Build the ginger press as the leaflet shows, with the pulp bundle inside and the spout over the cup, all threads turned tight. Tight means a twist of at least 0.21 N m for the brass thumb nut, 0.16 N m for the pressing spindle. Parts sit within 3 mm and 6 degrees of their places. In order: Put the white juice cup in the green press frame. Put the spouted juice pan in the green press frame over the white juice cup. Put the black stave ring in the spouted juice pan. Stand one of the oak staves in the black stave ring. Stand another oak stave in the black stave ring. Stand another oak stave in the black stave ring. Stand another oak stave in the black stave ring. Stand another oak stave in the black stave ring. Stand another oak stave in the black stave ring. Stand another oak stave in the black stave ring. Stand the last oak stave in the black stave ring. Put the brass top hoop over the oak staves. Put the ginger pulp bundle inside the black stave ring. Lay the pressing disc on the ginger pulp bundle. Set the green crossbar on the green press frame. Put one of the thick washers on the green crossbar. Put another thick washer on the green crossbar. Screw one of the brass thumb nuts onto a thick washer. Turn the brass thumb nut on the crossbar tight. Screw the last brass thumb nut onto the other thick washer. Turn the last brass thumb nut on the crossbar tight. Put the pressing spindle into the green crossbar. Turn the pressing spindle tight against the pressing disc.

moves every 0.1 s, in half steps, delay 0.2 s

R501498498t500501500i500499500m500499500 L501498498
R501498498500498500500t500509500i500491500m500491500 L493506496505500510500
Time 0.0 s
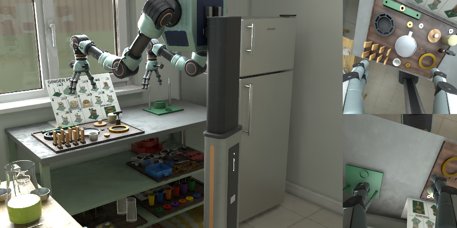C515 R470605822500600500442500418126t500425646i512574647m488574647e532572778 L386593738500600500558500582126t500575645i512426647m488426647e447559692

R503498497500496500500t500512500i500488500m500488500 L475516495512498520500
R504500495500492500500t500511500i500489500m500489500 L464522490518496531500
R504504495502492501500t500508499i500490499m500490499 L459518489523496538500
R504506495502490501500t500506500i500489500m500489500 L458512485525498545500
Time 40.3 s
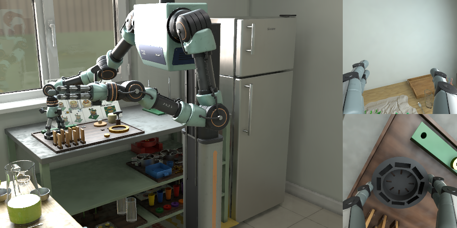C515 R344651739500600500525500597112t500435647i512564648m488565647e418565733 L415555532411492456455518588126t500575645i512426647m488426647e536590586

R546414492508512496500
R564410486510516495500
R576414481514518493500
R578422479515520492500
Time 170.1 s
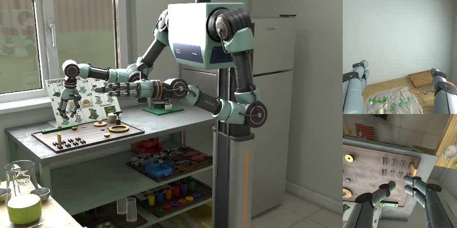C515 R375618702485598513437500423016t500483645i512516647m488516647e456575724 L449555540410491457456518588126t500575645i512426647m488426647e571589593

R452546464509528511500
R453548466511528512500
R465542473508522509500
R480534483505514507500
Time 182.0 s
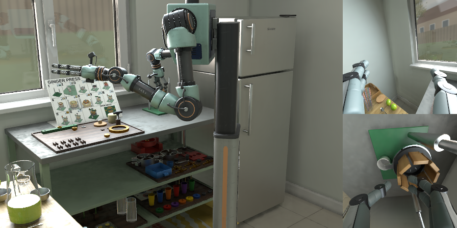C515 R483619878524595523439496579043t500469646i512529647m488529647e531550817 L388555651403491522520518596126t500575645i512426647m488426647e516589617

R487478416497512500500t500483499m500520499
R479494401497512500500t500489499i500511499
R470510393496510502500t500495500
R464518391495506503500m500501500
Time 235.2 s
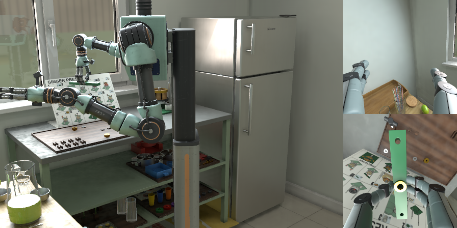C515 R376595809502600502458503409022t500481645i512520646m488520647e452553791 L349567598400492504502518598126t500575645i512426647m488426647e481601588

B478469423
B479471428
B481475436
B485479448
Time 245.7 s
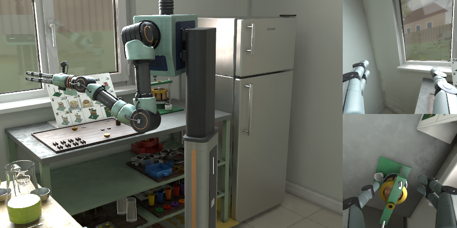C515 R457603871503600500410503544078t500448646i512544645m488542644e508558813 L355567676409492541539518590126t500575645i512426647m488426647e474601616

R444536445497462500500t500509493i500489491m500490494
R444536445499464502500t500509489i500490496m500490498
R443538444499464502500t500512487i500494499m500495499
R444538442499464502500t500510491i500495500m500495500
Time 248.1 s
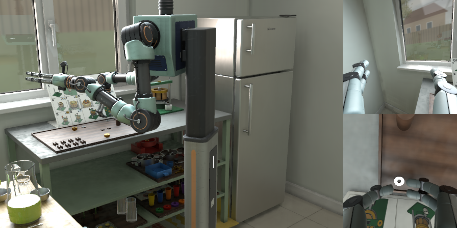C515 R400652815500600500432500427023t500479629i512520630m488520630e468579775 L355567675409491541539518590126t500575645i512426647m488426647e474601616

R504508498
R506522500
R506528500
R504522501
R503514500
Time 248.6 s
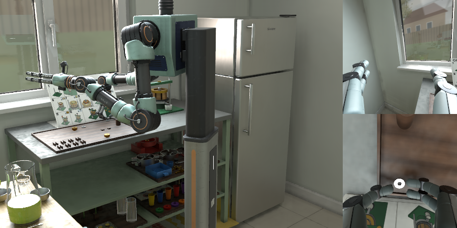C515 R401654815500600500432500427023t500479629i512520630m488520630e468579775 L355567675409492541539518590126t500575645i512426647m488426647e474601616

R503506500
hold
hold
hold
Rt500499500
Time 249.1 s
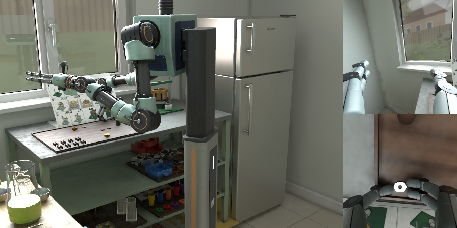C515 R401658815500600500432500427023t500479629i512520630m488520630e467578775 L355567675409492541539518590126t500575645i512426647m488426647e474601616

Rt500502500i500499500m500499500
Rt500505500i500495500m500496500
hold
R501500498t500504500i500495500m500496500
Rt500503500i500495500m500496500
Rt500499500i500499500m500499500
Rt500501499i500498499m500498499
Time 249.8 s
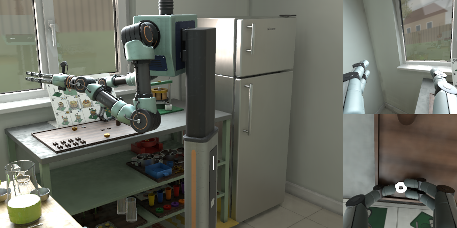C515 R401658815500600500432500427016t500484629i512516631m488517630e467578775 L355567675409491541539518590126t500575645i512426647m488426647e474601616

Rt500501498i500498498
Rt500503499i500497499m500497499
Ri500497499
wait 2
R503486500
R503470500
R505448504
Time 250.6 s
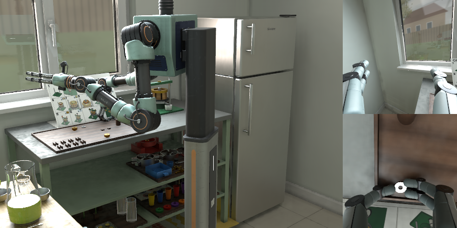C515 R401658815500600500432500427015t500483629i512515631m488516631e467578775 L355567675409491541539518590126t500575645i512426647m488426647e474601616

R510428513500502500500
R517410533498504499500
R524398552497506497500
R534396571498508496500
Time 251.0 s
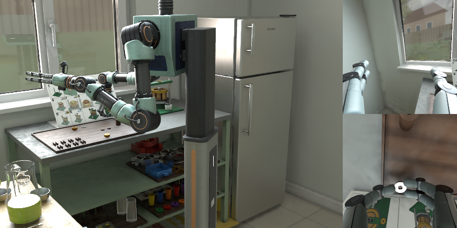C515 R402649817500600500431500427015t500483630i512514631m488516631e470580776 L355567675409491541539518590126t500575645i512426647m488426647e474601616

R542398580500510497500
R545404583501512498500
R550404587501514498500
R552408584500514500500
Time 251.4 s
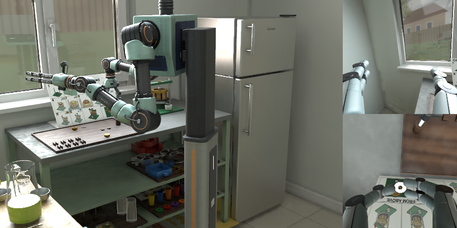C515 R408629830501600499428501431015t500483630i512514631m488516631e473576786 L355567675409492541539518590126t500575645i512426647m488426647e474601616

R555408583502514501500
R550418574503512503500
R545426567504510501500
R539440554503510500500
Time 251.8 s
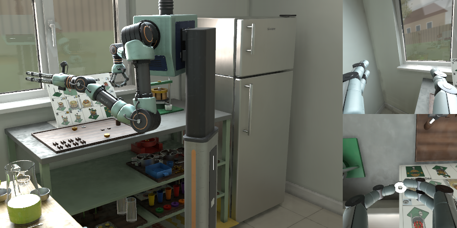C515 R418610848501600500421501439015t500483630i512514631m488516631e478567798 L355567676409491541539518590126t500575645i512426647m488426647e474601616

R529456537
R517474520500504500500
hold
hold
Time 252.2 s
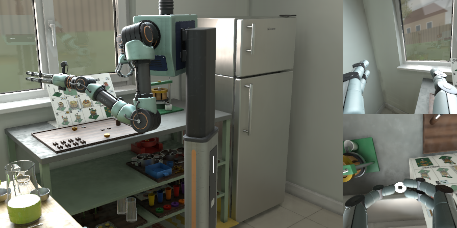C515 R426598860500600501417501444015t500483630i512514631m488516631e481559804 L355567676409491541539518590126t500575645i512426647m488426647e474601616

hold
hold
hold
R501500498
hold
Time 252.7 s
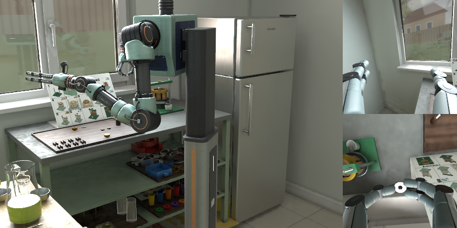C515 R426597861500600501417501444015t500483630i512514631m488516631e481558805 L355567676409491541539518590126t500575645i512426647m488426647e474601616

hold
hold
B499496496
B495484486
B490468472
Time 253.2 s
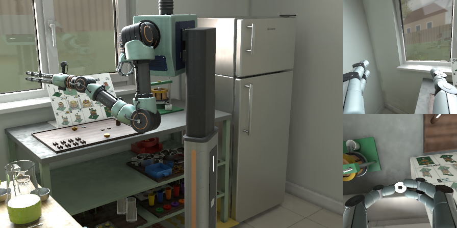C515 R426597861500600501417501444015t500483630i512514631m488516631e481558805 L355567676409492541539518590126t500575645i512426647m488426647e474601616

B485456461
B483450455
B484453458
B488462466
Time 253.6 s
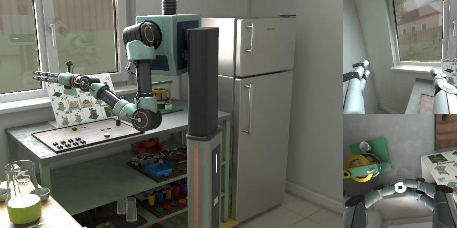C515 R445596873501600502413502450015t500483630i512514631m488516631e497559815 L361567693412492548546517587126t500575645i512426647m488426647e477601627

B493479481
hold
hold
hold
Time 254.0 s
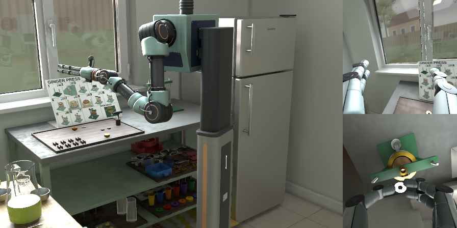C515 R479598893500600500409500459015t500483630i512514631m488516631e521559828 L378566723417491555553518583126t500575645i512426647m488426647e483601642

hold
hold
hold
hold
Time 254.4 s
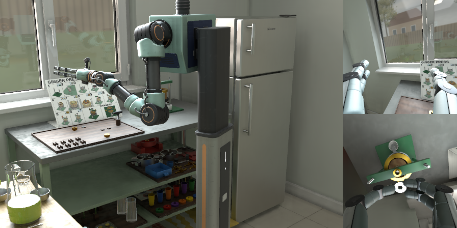C515 R475596890501600502409502459015t500483630i512514631m488516631e520558827 L374567719417492555554517583126t500575645i512426647m488426647e483601642

hold
hold
hold
R537506518500506500500
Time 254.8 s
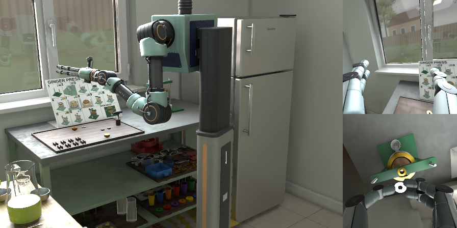C515 R477597891501600501409501459015t500483630i512514631m488516631e521558827 L376566720417491555554518583126t500575645i512426647m488426647e483601642

R570514538500512497500
R585520545500516497500
R568522537500512497500
R547522524501510498500
